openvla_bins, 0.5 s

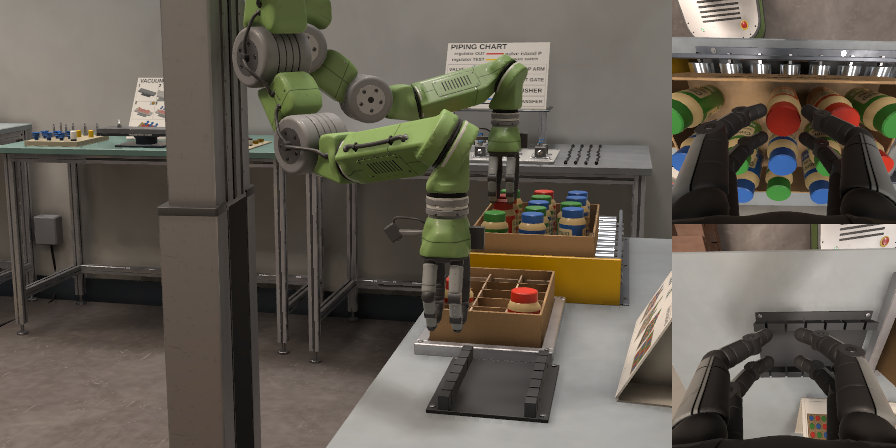R 159 135 1486, 2 98 18, 26 -18 95, 24, tips 19 -20 146, 18 20 146, -18 20 146, -18 -20 147. L 360 -62 2220, 1 98 18, 27 -18 94, 37, tips 19 26 146, 18 -27 146, -18 -27 147, -18 27 147. Base. Camera 474, -1 -98 -19

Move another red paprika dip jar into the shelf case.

128 128 128 128 128 128 49 128 128 128 128 128 128 128 128 128 128 128 128 128 140 130 128 128 127 48 128 124 128 128 132 128 128 134 128 128 124 128 128 128 128
